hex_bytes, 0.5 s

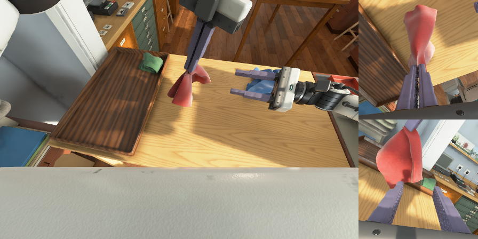R 197 342 347, -92 13 37, 29 -40 87, 57. L 32 254 320, -26 96 -7, 80 18 -57, 4. Base. Head 0 60. Camera 504, 0 87 50, 100 0 0

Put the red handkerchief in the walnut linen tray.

8137AA9AD7649156D797A78C81E80971072F3CEFFF800800800800800
